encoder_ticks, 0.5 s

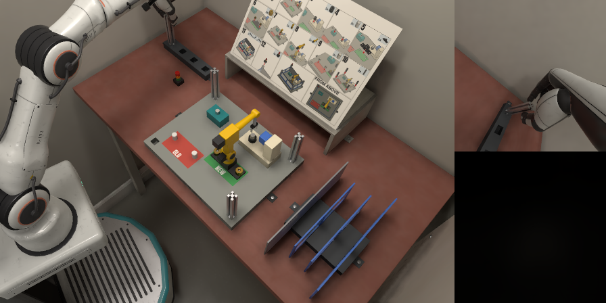R joints -24 37 61 17 75 -113, 673 416 140, 23 6 -97, -18 98 2, 16, tips 21 40 176, 22 93 178, 9 62 105, -14 57 94, -31 55 85. Torso joints 425. Base. Camera 288 -578 956, 28 45 -85, 85 -53 0
1770,2465,2747,2241,2904,757,16,21,40,176,22,93,178,9,62,105,-14,57,94,-31,55,85,425,0,0,2048

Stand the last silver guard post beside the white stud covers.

1769,2465,2747,2240,2904,757,0,22,49,176,23,83,178,9,62,105,-14,57,94,-30,56,84,425,0,0,2048
